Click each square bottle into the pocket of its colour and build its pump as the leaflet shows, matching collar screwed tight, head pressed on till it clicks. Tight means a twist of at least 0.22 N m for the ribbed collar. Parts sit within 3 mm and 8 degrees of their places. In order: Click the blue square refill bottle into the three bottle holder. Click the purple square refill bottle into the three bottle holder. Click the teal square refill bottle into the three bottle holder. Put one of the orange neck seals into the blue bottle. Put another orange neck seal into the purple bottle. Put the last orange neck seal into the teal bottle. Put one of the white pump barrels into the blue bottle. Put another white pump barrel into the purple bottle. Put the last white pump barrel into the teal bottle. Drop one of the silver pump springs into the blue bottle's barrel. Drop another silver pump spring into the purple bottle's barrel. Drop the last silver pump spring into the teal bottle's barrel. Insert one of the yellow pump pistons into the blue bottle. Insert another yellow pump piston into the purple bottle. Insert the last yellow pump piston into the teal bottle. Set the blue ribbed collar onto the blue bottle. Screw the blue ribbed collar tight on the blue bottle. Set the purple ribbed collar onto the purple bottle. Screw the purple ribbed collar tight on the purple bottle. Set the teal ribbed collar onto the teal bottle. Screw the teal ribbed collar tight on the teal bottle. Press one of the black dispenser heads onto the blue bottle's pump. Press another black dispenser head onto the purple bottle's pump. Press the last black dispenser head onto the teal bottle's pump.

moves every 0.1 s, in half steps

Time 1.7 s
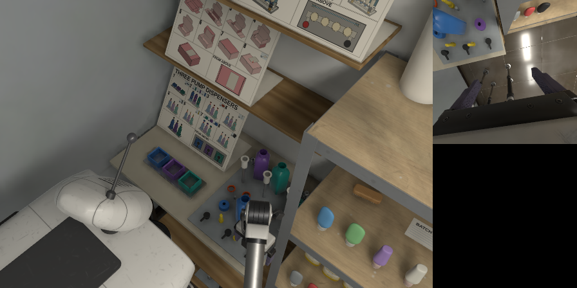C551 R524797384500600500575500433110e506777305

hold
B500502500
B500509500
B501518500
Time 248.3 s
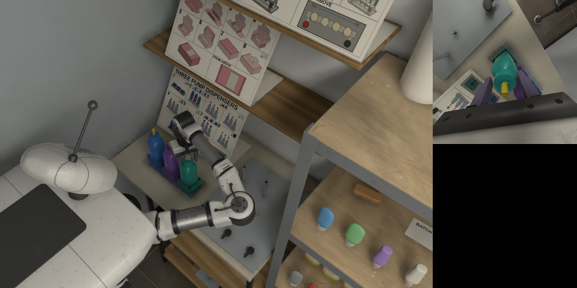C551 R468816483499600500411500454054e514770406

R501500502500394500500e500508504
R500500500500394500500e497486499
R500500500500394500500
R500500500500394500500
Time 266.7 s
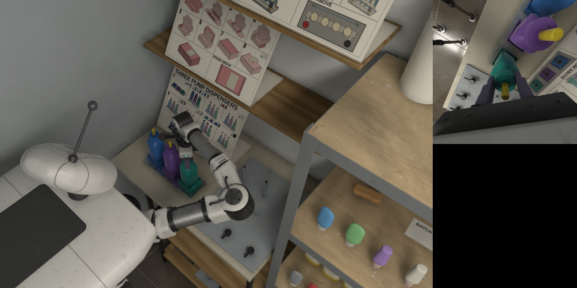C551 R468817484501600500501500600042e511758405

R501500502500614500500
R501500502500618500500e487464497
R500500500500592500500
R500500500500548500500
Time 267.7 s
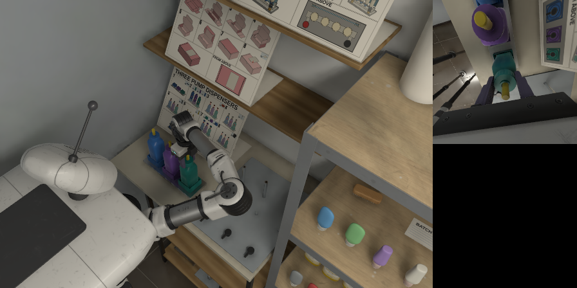C551 R468817484501600499567501574042e509750405

R500500500501492502500
R500504500
R500508500500498500514
R500506500500500500512
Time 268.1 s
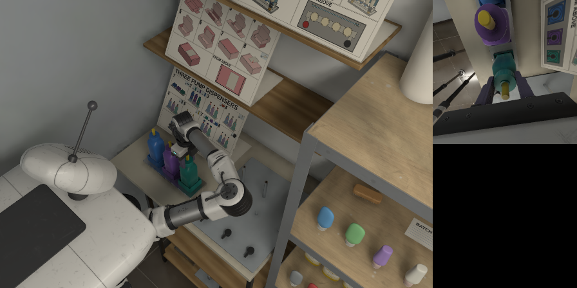C551 R468817484500600499564501576042e509751404

hold
hold
hold
hold
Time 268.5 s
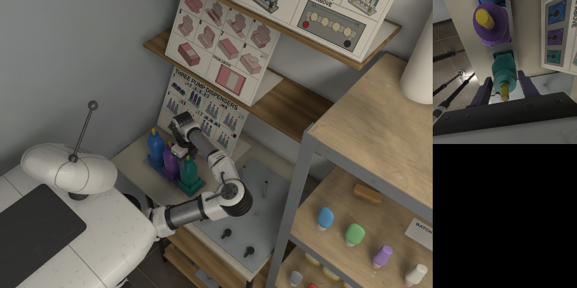C551 R468818484500600499565501576054e509751404

hold
hold
R500480500
R502458499500498500500
R510442493499488498500
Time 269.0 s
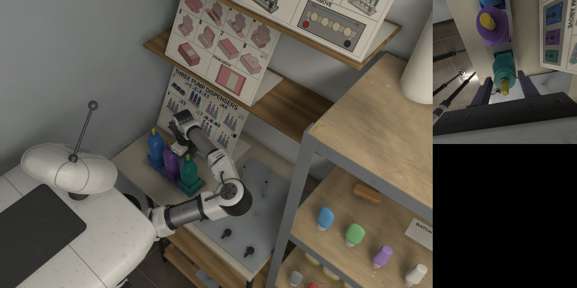C551 R468814484500600499564501577054e508749404

R517442485499476498500
R528454475500458500500
R535474467500444500500
R537490461500438500500e514536457
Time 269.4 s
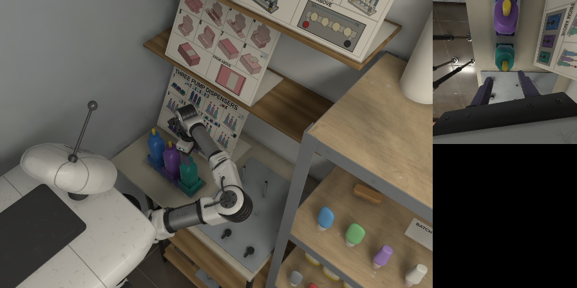C551 R473804479501600499540500592054e509749397

R534500461499436498500e515542459
R532506461499436498500
R532510461500436500488
R532512461500436500500
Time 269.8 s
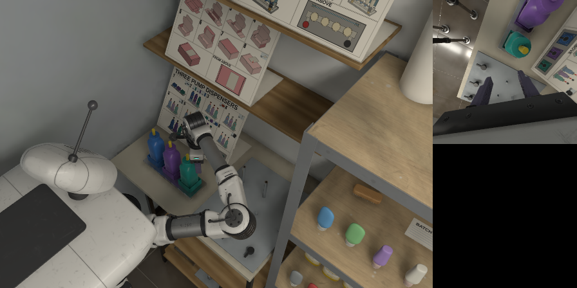C551 R480805471501600500494500600054e512758387

R529514461500436500500
R529514461499436498500e495512449
R530516462499436498500e491506446
R529516461500436500500e491516451
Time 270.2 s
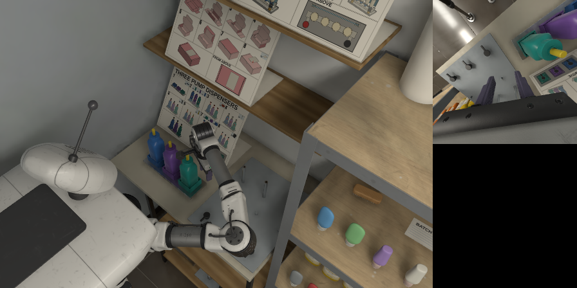C551 R487808463502600501450500586042e511763376

R529516461498436501500e488508450
R529516461500436500500e486510451
R528516461500436500500e490526454
R528518461500436500500e490532458
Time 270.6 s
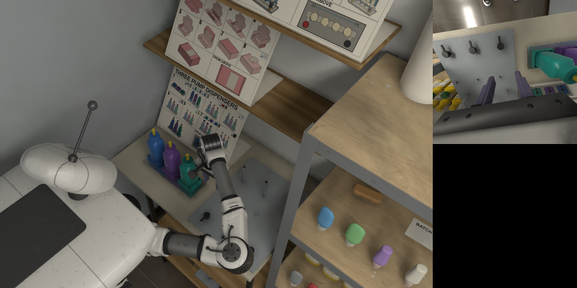C551 R493811454500600501416500554042e509767366

R529518461499436498500e482506455
R529518461499436498500e481506454
R529516461500436500500e484522459
R529518461498434501500e486528462
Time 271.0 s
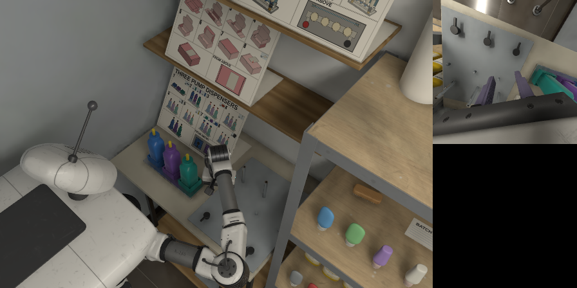C551 R499815446500600501401500510042e505771356

R530520462498434501500e479502459
R528518461500436500500e477498462
R528518461500436500500
R528520461500436500500
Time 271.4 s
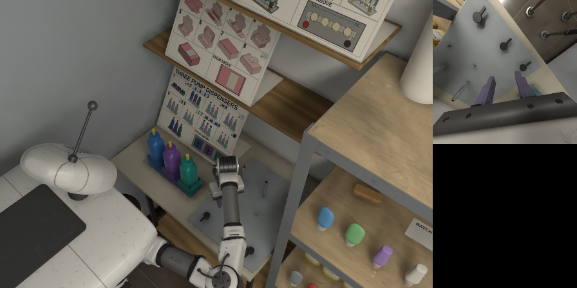C551 R505819438499600501407500463042e501773348

R530520462499436498500
R529518461499436498500e478506469
R528518461500436500500e474490466
R528520461500436500500e477498471
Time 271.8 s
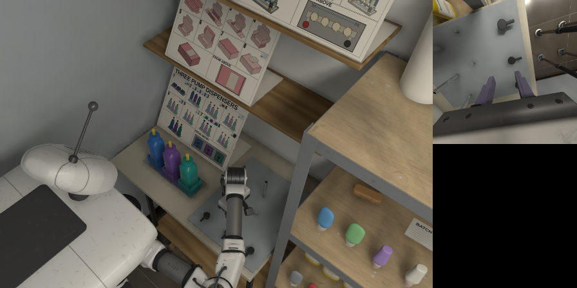C551 R511823430499600500434500425042e497776341

R528522461500436500500e480518474
R529524461500436500500
R529524461499434498500
R528524461499434498500
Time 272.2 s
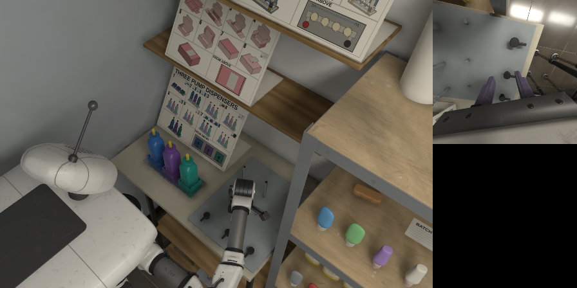C551 R517828422499600500475500403042e492781335

R528526461500436500500
R528532461500436500500
R529540463499436498500
R529552463499438498500
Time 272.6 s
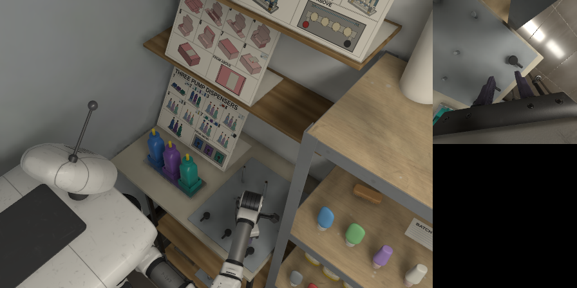C551 R523835414499600500522500402042e488786331

R526562467500444500500
R516556479500462500500
R506542490499482498500
R503522496
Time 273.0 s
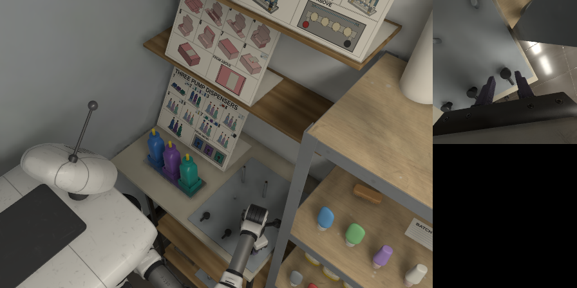C551 R527846409499600500549500413042e485791329

hold
R500500500
hold
R500504500
R500516500501500502500
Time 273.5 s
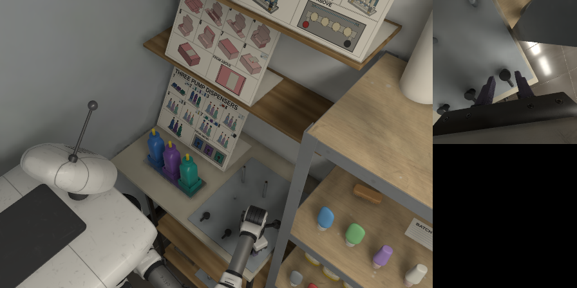C551 R527847409500600500549500413042e485791329

R498530501
R498532501
R499524498
R499512498
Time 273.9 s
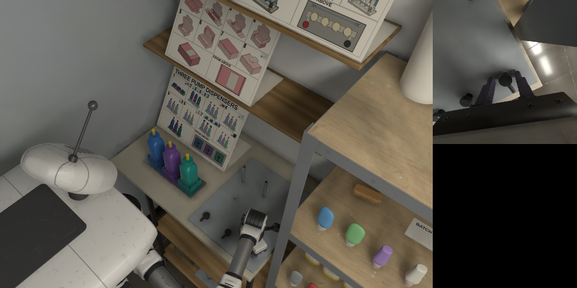C551 R527853409499600500549501413042e485794329

R500504500
R501500502500498500500
R500500500498498501460
R500500500500500500460
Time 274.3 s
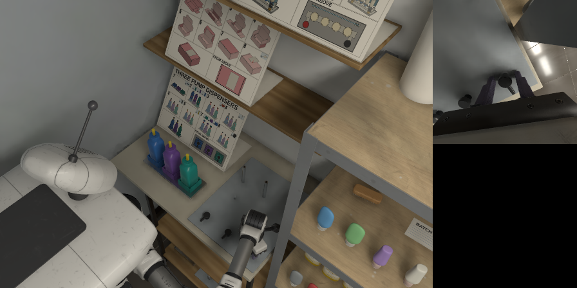C551 R527854409499600500550500413042e485794329

R500500500500500500460
hold
hold
R500500500500500500469
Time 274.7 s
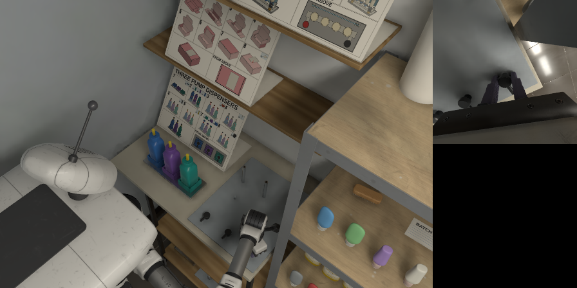C551 R527854409499600500550500413026e485794329

hold
hold
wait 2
R500480500e500500500
R499460503
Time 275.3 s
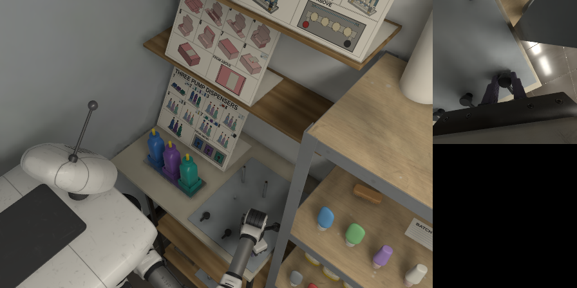C551 R527851409499600500550500413025e485794329

R489442510
R476432523499500503500
R460428540499498503500
R447432556499496503500
